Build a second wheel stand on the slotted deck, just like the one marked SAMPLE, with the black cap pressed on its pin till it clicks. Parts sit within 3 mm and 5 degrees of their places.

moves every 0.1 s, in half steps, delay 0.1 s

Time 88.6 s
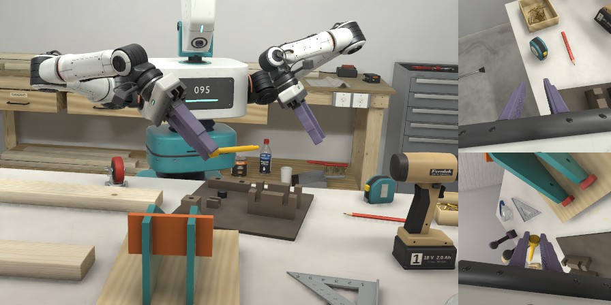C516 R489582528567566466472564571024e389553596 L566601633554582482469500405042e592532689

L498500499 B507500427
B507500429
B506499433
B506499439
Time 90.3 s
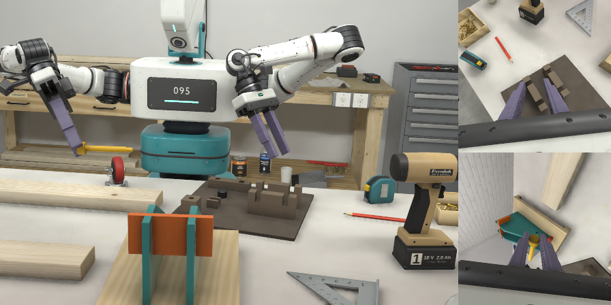C516 R424582528550566444500564577024e356552631 L535601596544582463435500424042e579532634

R503516483 L479510508500502500500
R509534463499500502500 L455524515500504500500
R519558443498500503500 L428538521500506500500
R532574435497500508500 L407550527500510500500
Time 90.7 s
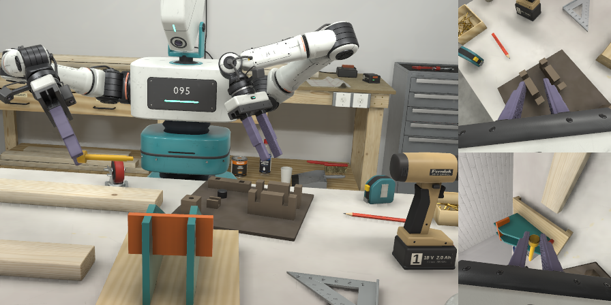C516 R426587522549567444500565576024e359554628 L529604598543582462434500425042e574530631

R545586432 L398558535500512500500e376478438
R553590434497502501500 L399562540502512501500e367490445
R543588447500502496500 L409560540502512501500e375504455
R527580460502502494500 L425554536501508503500e393512468
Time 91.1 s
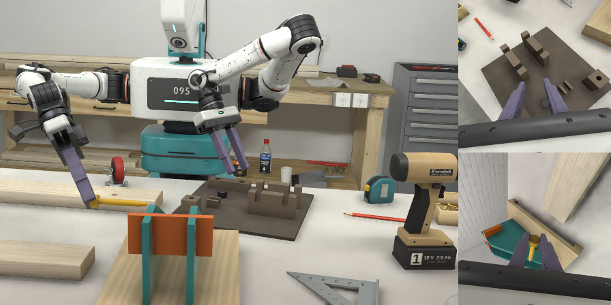C516 R436606508548568444498565576024e372562616 L507617606541581458428501431042e547525618

R508564476 L446544525501504503500
R495546492 L466530516
R503522499 L483516508501502503500
R515508502
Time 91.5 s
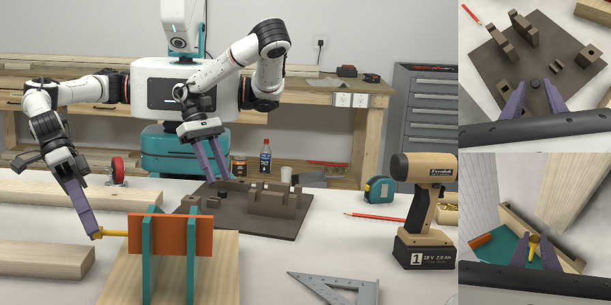C516 R437619504549567444500564577024e378571612 L497625611539581457426500433042e527528613

R513502501
hold
L500500500
hold
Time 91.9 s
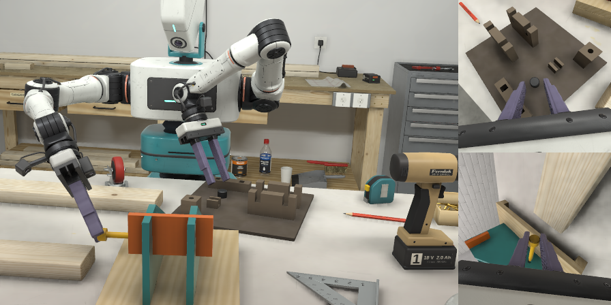C516 R439619504549567444500564577024e379571612 L497625611538582457425500434042e527528613

hold
R500500500
hold
R498500499
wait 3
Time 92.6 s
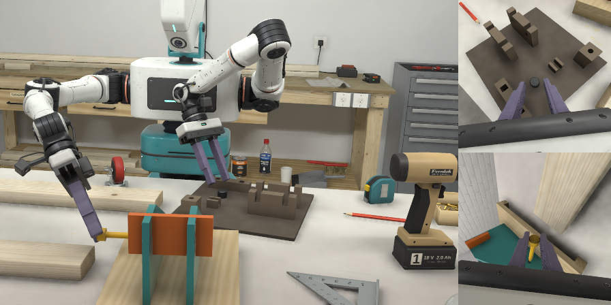C516 R439619504549567444500564577024e379571612 L497626611538582457425500434042e527528613

R503498499501500498500
R504500500
R507500500499498497500
R510500499
R512500500500500500500
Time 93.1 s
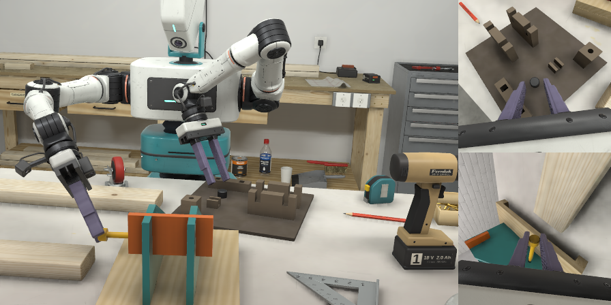C516 R440619504550566444500564577024e379572612 L497626611538582457425500434042e527528613

R512500500
R510498499
R509498501
R511500502
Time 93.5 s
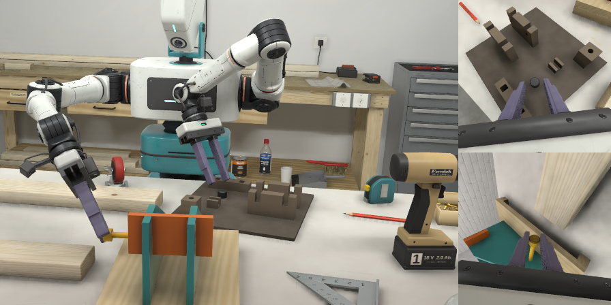C516 R442619504550566444500564577024e381572611 L497626611538582457425500434042e527528613

R512500500
R512500500
R510500499
R512500500
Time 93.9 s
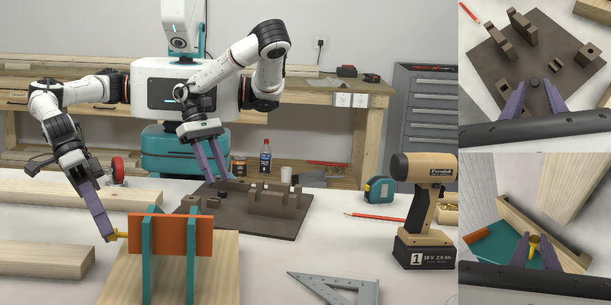C516 R445619504550566444500564577024e382571611 L497626611538582457425500434042e527528613

R512502500
R510500499
R510500499
R512500500
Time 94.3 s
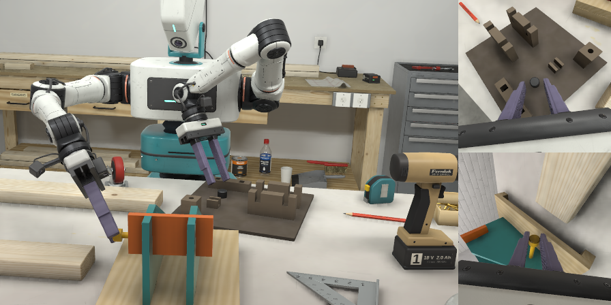C516 R447619504550566444500564577024e383571610 L497626611538582457425500434042e527528613

R512500500
R509500501
R509500501
R512500500
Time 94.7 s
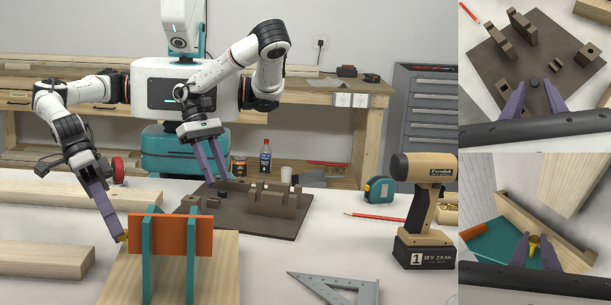C516 R449619504550566444500564577024e385571610 L497626611538582457425500434042e527528613

R512500500
R510500499
R510500499
R512500500
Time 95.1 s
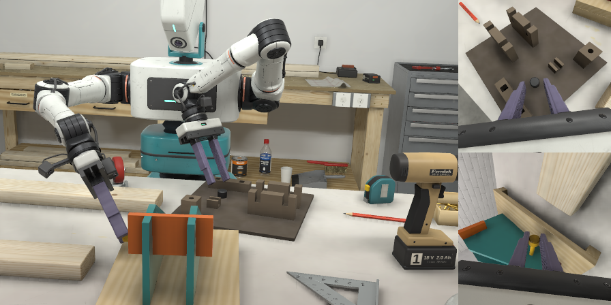C516 R452619504550566444500564577024e386571609 L497626611538582457425500434042e527528613

R512500500
R512500500
R510500499
R510500499
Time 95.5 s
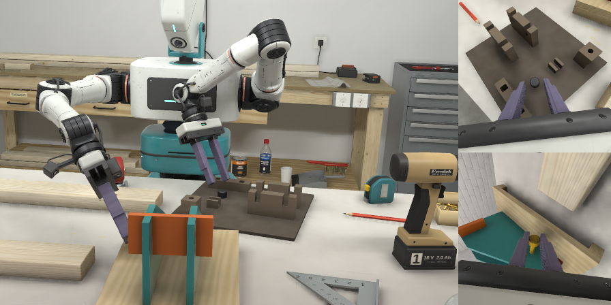C516 R454619504550566444500564577024e388571609 L497626611538582457425500434042e527528613

R511500502
R512500500
R512500500
R512500500
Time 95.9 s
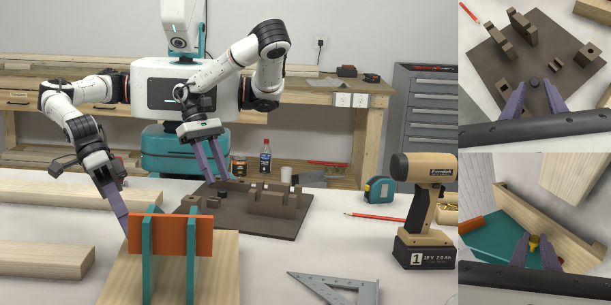C516 R457619504550566444500564577024e389571608 L497626611538582457425500434042e527528613

R510500499
R510500499
R512500500
R512500500
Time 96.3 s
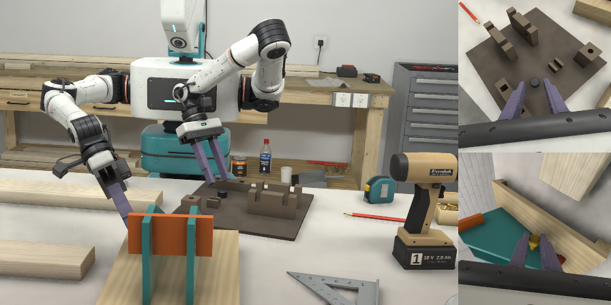C516 R459619504550566444500564577024e391571608 L497626611538582457425500434042e527528613

R509500501
R509500501
R512500500
R512500500
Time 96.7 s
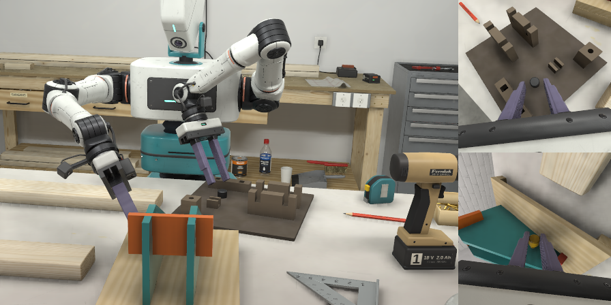C516 R462619504550566444500564577024e393571608 L497626611538582457425500434042e527528613

R512500500
R510500499
R510500499
R509500501
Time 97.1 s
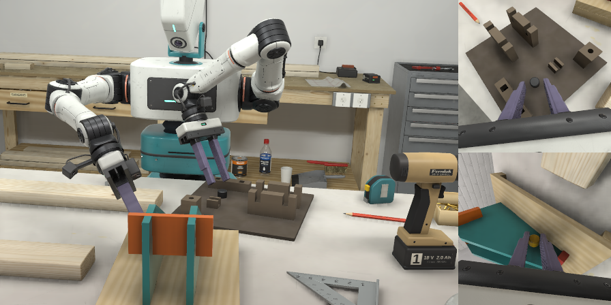C516 R464619504550566444500564577024e395570607 L497626611538582457425500434042e527528613

hold
hold
hold
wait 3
L508516491
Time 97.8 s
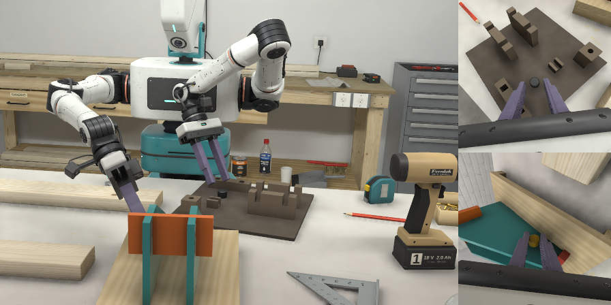C516 R465619504550566444500564577024e395570607 L497626611538582457425500434042e527528613

L515530484
R503500499 L518534483
L515530484500500500460
L509518489500500500460
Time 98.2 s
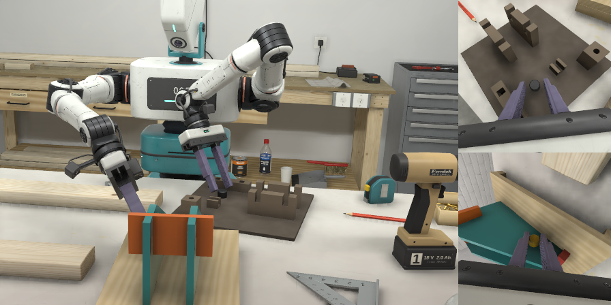C516 R465619504550566444500564577024e395570607 L500632608538582457425500434042e528532610

L504506498500500500460
hold
L500500500500500500475
hold
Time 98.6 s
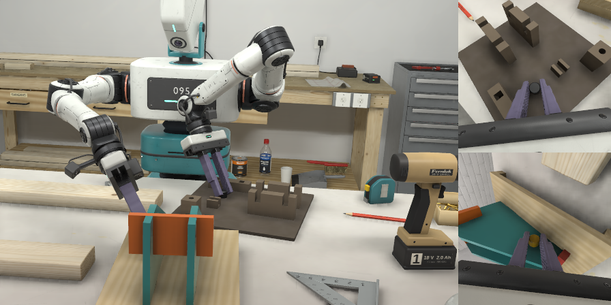C516 R465619504550566444500564577024e395570607 L500633607538582457425500434025e529533610

L500496500
L500482500
R502500501 L499468497502500501500
L501470487502502504500
L505476470502504508500
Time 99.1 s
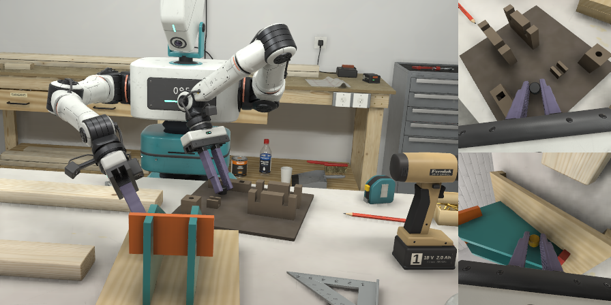C516 R465619504550566444500564577024e395570607 L500629607538582457425500434025e531531611

L507476440503506518500
L505472413504510528500
L505470394505512541500e656536541
L502468383506514554500e659560555
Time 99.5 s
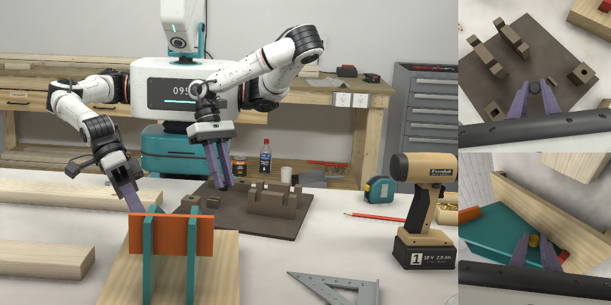C516 R465619504550566444500564577024e395570607 L501624595524588458423491437025e552532615

L499468377507514561500e639582554
L498472376505510567500e603586546
L494476374503506570500e570580532
L495480372502500572500
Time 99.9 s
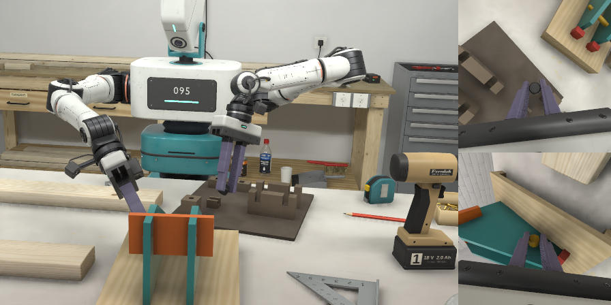C516 R465619504550566444500564577024e395570607 L501617568479591464428461443025e582548625

L495486369503496570500
L496492367501492569500
L494500366500486564500
L495508369502484558500
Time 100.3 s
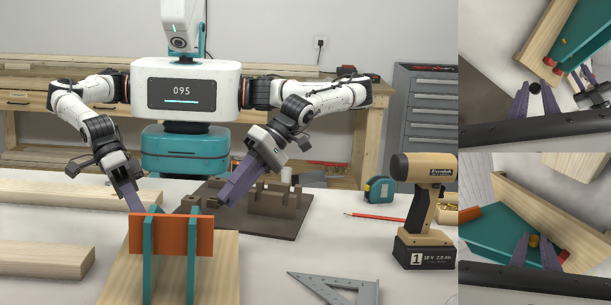C516 R465619504550566444500564577024e395570607 L500614539436569466458432440025e586565624

L492514377502484549500
L492520389503486540500
L489522413502490527500e420570450
L486520439501494517500e428554464
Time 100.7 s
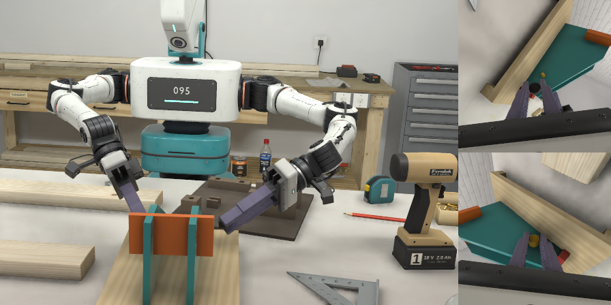C516 R465619504550566444500564577024e395570607 L500616512420544460492424435025e574582612

L479514466502496508500e450526478
L474506486
L482502495
hold
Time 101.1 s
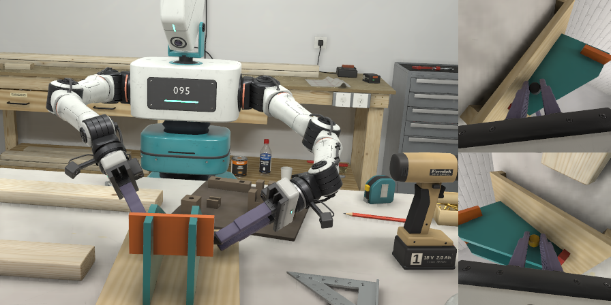C516 R465619504550566444500564577024e395570607 L497619503418538457499425434025e562590606

hold
hold
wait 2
L497500501
hold
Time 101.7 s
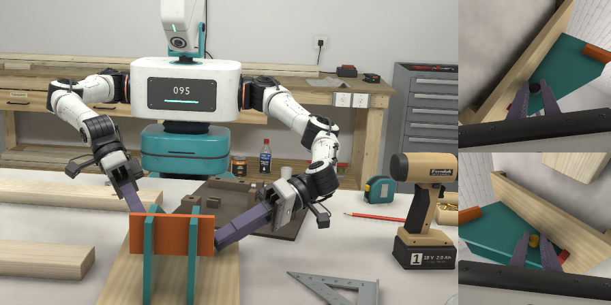C516 R465619504550566444500564577024e395570607 L496619503418538457499425434025e562590606

L499500502
hold
hold
L500500500
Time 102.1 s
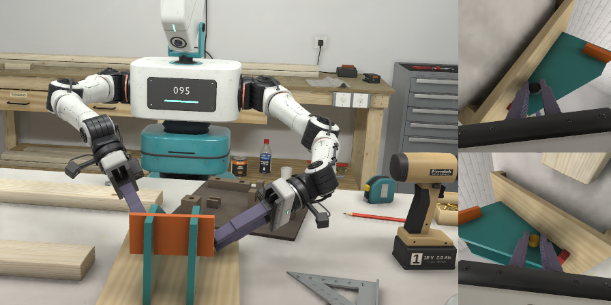C516 R465619504550566444500564577024e395570607 L496619503418538457499425434025e562590606

L497500501
L494500498
L493500500
L491498499
L491500499
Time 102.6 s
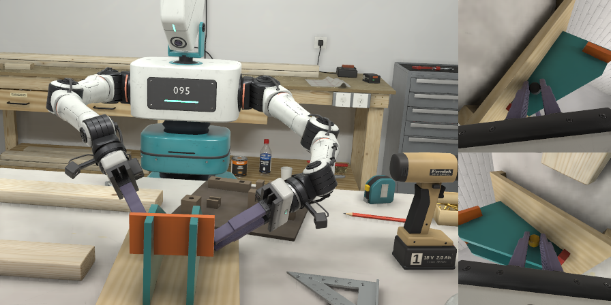C516 R465619504550566444500564577024e395570607 L495619503418538458499425434025e562590606

L491500499
L493500500
L494500501
hold
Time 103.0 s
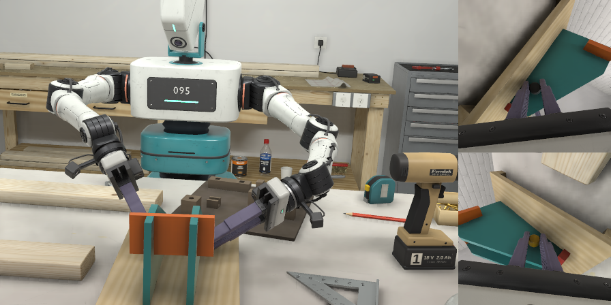C516 R465619504550566444500564577024e395570607 L493619503418538457499425434025e561590606

hold
L500500500
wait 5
L498500499
L496500500
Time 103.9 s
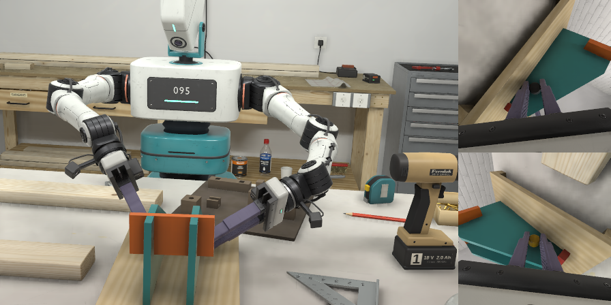C516 R465619504550566444500564577024e395570607 L492619503418538457499425434025e561590606

R504500500 L491500499
R509500501 L490500501
R513500501 L487500501
R516500501 L485500502499500502500
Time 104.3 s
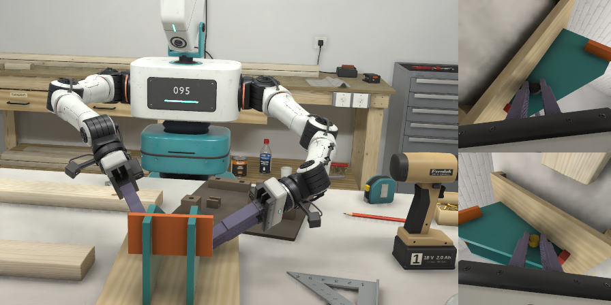C516 R465619504549567444500564577024e395570607 L492619503418538457500425434025e561590606

hold
L487500501
R511500502 L490500501
R506500502 L494500501
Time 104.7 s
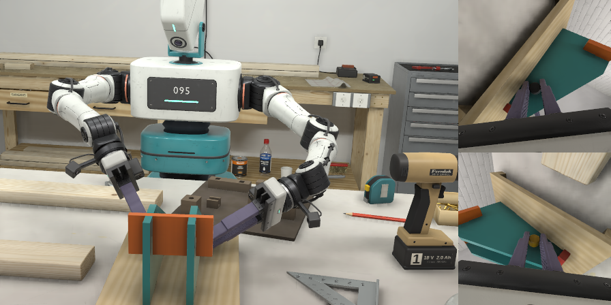C516 R465619504549567444500564577024e396570607 L492619503418537456500424435025e561590606

R503500502 L499500502
R499500502 L503500502
hold
L504500500
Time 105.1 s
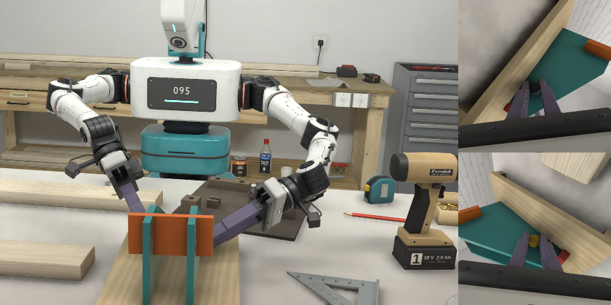C516 R465619504550566444500564577024e395570607 L492619503418537457500424435025e562590606

L504500500500502500500
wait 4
R497500501
R496500500
hold
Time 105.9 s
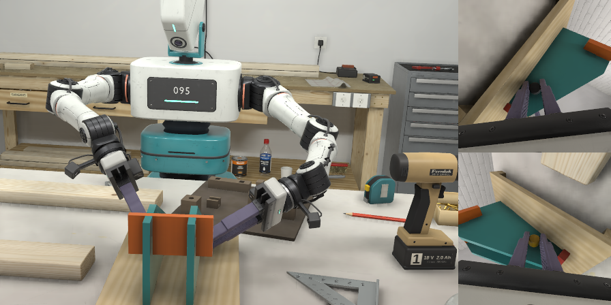C516 R465619504550566444501564577024e395570607 L492619503418537457500424434025e561590606

hold
R498500499500500500515 L503498499500500500514
R498498499500500500512 L503498499500500500508
L502498501
hold
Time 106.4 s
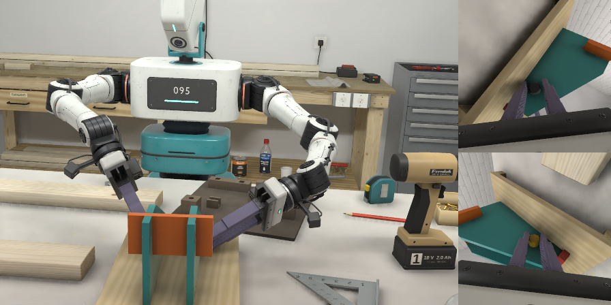C516 R465619504550566444501564577025e395570607 L492619503418537457500424434039e561590606

hold
R499498502 L502500501
R492490509 L514494509
R484478518500500500510 L528484515501498498500
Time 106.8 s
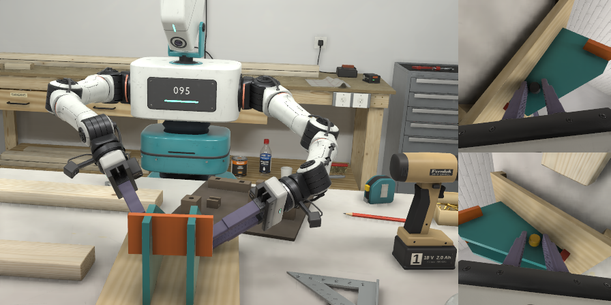C516 R464619504550566444500564577036e395570607 L492619504418537457500424434033e561590606

R477460528e457462513 L531470522503494495500
R477448533e455450519 L527456529506488490513
R479436537e458450521 L521448530510480488500
R483430539 L516444531512478484500
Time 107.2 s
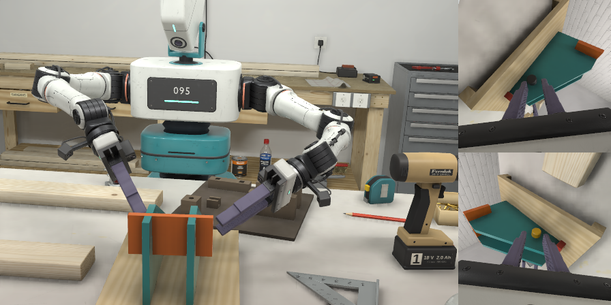C516 R460609510550566444501565576046e386562610 L499611509423543452501427432033e572585611

R484430537 L515442533512478484500e533416526
R487434532 L514444530512476484500
R491448525 L513456525510480488500
R494466517 L511468516508486491500
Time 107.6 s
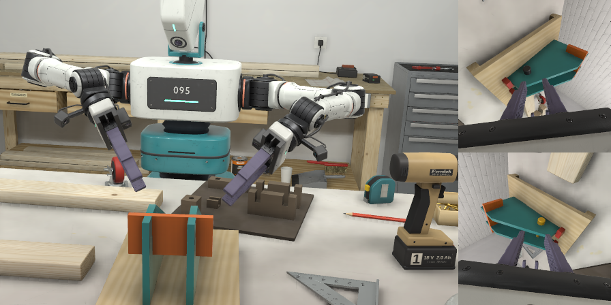C516 R457594518550566444501565576046e378553615 L502599515439556444505432427046e580568617

R497482508 L507484507
L501494503503498499500
hold
hold
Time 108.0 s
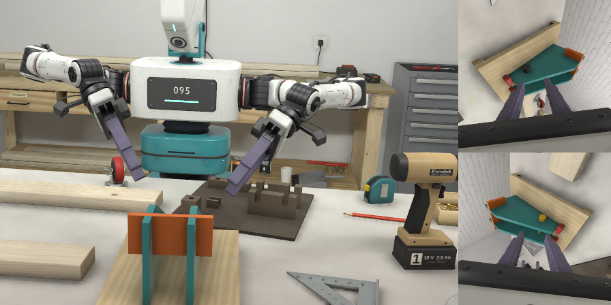C516 R456591520550566444501564577046e377550617 L503596517443559443507434425046e581563619

hold
hold
hold
hold
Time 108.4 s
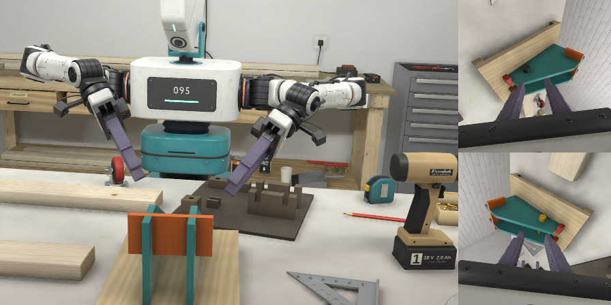C516 R456591520550566444501564577046e377550617 L503596517443559443507434425046e581562619

hold
hold
hold
hold
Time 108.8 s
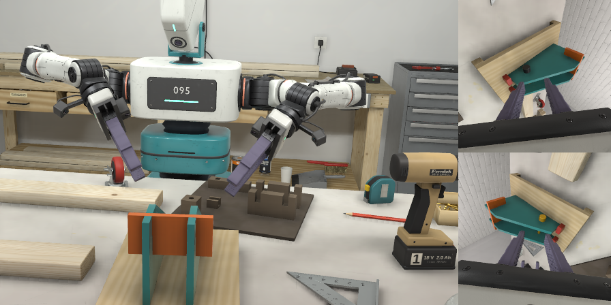C516 R456591520550566444501564577046e377550617 L503596517443559443507434425046e581563619

done
